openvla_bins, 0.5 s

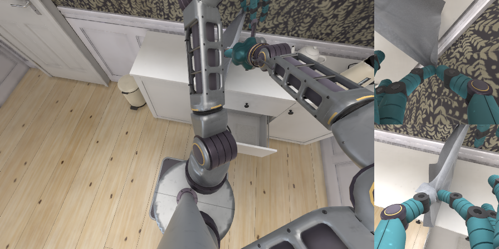R 257 -388 796, -8 -49 87, 99 -10 4, 0, tips 0 -13 233, 37 124 233, 0 13 236, -37 124 232. L 334 -689 862, 7 8 99, -51 -85 11, 0, tips 0 13 232, 37 -124 232, 0 -14 236, -37 -124 232. Camera 1738, 0 -37 -93

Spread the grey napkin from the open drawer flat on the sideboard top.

69 96 89 147 120 117 0 128 128 128 128 128 128 128 128 128 128 128 128 64 93 85 142 130 126 0 128 128 128 128 128 128 128 128 128 128 128 128
